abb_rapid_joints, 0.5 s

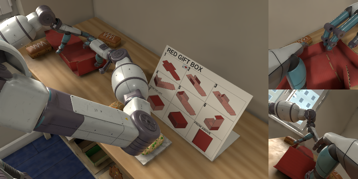R joints 51 29 -65 89 119 -30 -71, 635 148 95, 12 65 -76, 14 74 66, 85, tips 21 7 153, 30 112 155, 6 112 154. L joints 24 37 -14 105 44 -75 15, 640 279 63, -10 -16 -98, -98 19 7, 119, tips -13 31 135, 38 -177 119, 6 -191 124. Torso joints 565. Base. Camera -119 -759 938, 56 46 -68, 64 -77 0
T_ROB_R: MoveAbsJ [51.3,28.6,-64.6,88.8,118.8,-29.6,-71.2], vmax, fine, tool0;
T_ROB_R: g_MoveTo 84.9;
T_ROB_R: Set_thumb [20.7,6.5,153.3];
T_ROB_R: Set_index [29.5,111.9,154.6];
T_ROB_R: Set_middle [6.1,111.8,154.2];
T_ROB_L: MoveAbsJ [23.7,37.1,-14.2,105.5,44.0,-74.7,14.8], vmax, fine, tool0;
T_ROB_L: g_MoveTo 119.0;
T_ROB_L: Set_thumb [-13.3,31.1,134.9];
T_ROB_L: Set_index [37.6,-177.1,119.3];
T_ROB_L: Set_middle [6.1,-190.8,124.1];
Set_torso [565.3];
Set_base [0.0,0.0,0.0];

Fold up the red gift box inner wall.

T_ROB_R: MoveAbsJ [53.7,32.7,-72.2,93.4,111.4,-20.2,-61.0], vmax, fine, tool0;
T_ROB_R: g_MoveTo 85.9;
T_ROB_R: Set_thumb [21.6,5.0,153.3];
T_ROB_R: Set_middle [6.1,111.6,154.2];
T_ROB_L: MoveAbsJ [24.6,38.3,-13.3,106.1,46.4,-75.1,12.9], vmax, fine, tool0;
T_ROB_L: Set_thumb [1.0,38.1,132.9];
T_ROB_L: Set_index [34.6,-171.3,124.1];
T_ROB_L: Set_middle [6.2,-177.8,133.2];
